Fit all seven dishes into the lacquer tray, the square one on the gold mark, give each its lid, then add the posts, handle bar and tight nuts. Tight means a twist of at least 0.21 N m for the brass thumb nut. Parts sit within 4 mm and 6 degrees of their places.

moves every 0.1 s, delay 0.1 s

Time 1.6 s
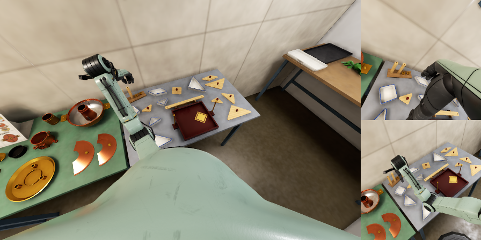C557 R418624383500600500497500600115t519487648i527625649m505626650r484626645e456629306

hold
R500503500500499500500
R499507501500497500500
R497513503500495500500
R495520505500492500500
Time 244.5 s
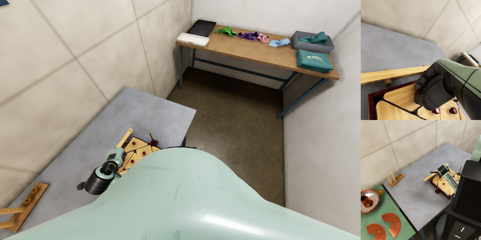C557 R417672291498600501471498596007t519540649i532568651m508564649r486551567e499662246

Rt500499499i499501499m500501499
Rt500499500m500502500
Rt500495500i499505499m500506500r500500501
Rt501491500i500512499m500514500r500498506
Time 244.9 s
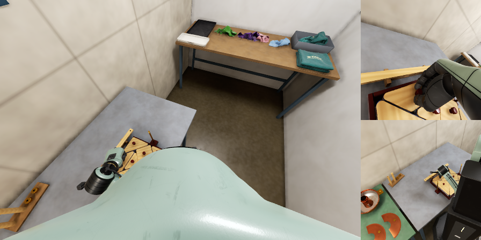C557 R417672291498600501471499596010t519538648i531570651m508566649r486551567e499662246

Rt501487500i500514499m500516500r501497508
R500501500t501487500i500507500m500509501r501497508
Rt501489501r500499506
Rr500500504
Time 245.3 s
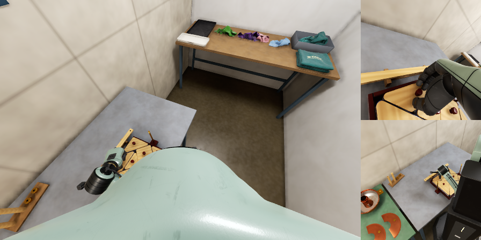C557 R417672291498600501471499596034t520529648i531583650m508582649r487548575e499662246

Rt500499501r500501503
Rt500503500m500499500
Rt500511498i500496499m500496498r500500499
Rt501517497i499493499m500493498r500500496
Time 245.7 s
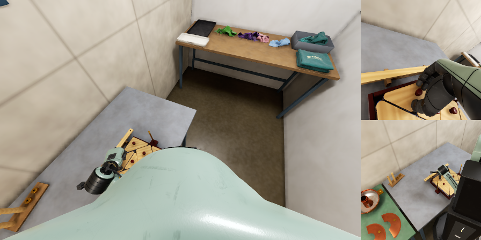C557 R417672291498600501471499596036t520526649i530581650m508580650r487549579e499662246

Rt501518496i499492498m500493497
Rt501512498i499494499r500500496
Rt499491503i501506501m500506502r500500504
Rt498486504
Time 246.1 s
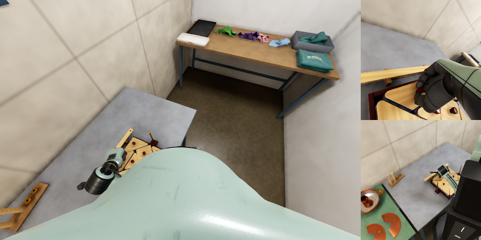C557 R417672291499600501471499596012t521542646i530574648m508573647r487549575e499662245

Rt498486503i501507501
Rt499489502i500502501
hold
R500502498i500499500
R500502496
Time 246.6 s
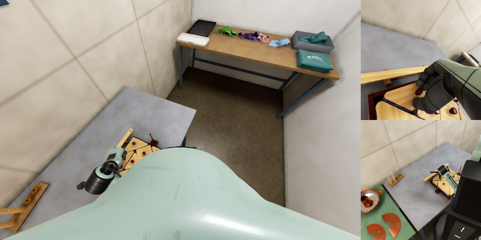C557 R417672291498600501471499596031t519531649i530581650m508580650r487549580e498662246

R500502495
R500502495
R500502495t500496500
R500503496
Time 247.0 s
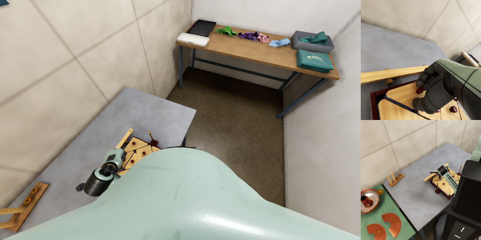C557 R417672290498600501471499596031t519530649i531580650m508580650r487549580e499662246

R500502497t500497500
R500502498
Rt500498500
Rt501499500
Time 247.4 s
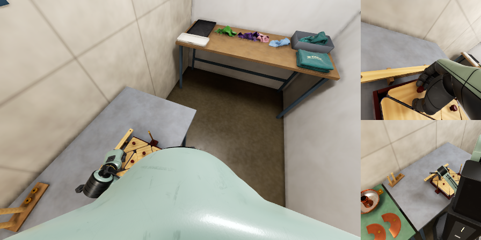C557 R417672289498600501471499596033t519529649i531581650m508581650r487549580e499662245

Rt501500500
R500502499
R500502497
R501502497t501501501
R501501497
hold
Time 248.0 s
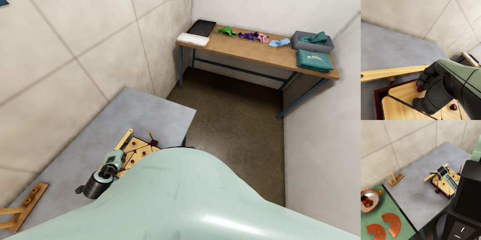C557 R417672288498600501471499596032t519531649i531581650m508582650r487549580e499662245

R500502498
Rt501500500
Rm500498500
Ri500499500
R500502501
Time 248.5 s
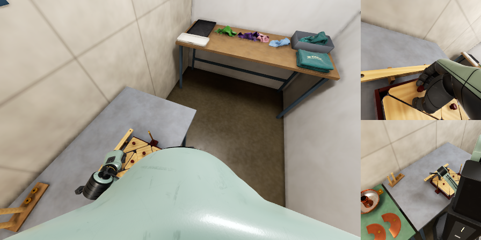C557 R417672288498600501471499596031t520531649i531581650m508582650r487549580e499662245

R499501504
R499501504t500501499m501497499
Rm501499499
Rm500501500
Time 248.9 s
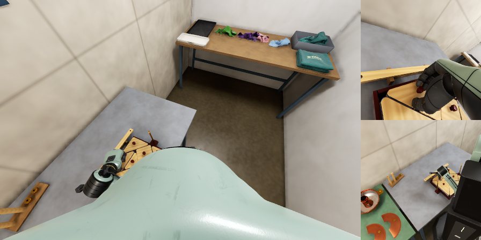C557 R417672289499600501471499596030t520531649i531580650m509579650r487549580e499662246

hold
Rt499501500
R500498500t499501500
R500492501e500491500
R500483501e500482500
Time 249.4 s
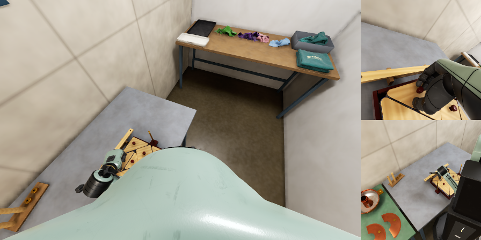C557 R417672289499600501471499596030t519532648i531580650m508581650r487549580e499662245

R500477500e499478500
R500474499e497479501
R500476500t500499500e498480500
R500479500e499480500
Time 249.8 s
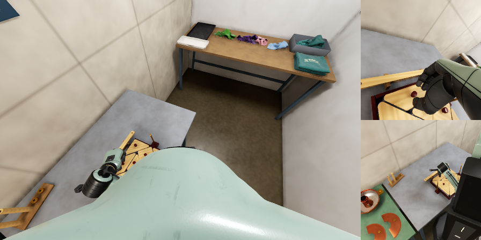C557 R417670289498600501471498596029t519532648i531580650m508581650r487549580e498663246

R500483500e501480500
R500488500e505481499
hold
hold
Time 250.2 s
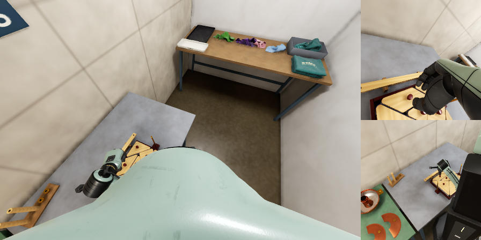C557 R417672289499600501471499596030t519531648i531580650m508581650r487549580e499663246

hold
hold
hold
hold
R501500502 B500500502
